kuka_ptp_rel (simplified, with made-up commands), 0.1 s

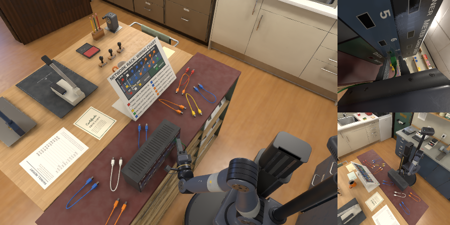R joints 74 25 119 -113 74 -123, -16 -442 946, -72 -70 0, 0 0 100, 28. Torso joints 338. Base. Camera 473 -171 2005, -48 -32 -82, -57 82 0

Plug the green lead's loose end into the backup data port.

PTP_REL {A1 -0.49, A2 -0.19, A3 0.34, A4 0.39, A5 0.32, A6 0.03}
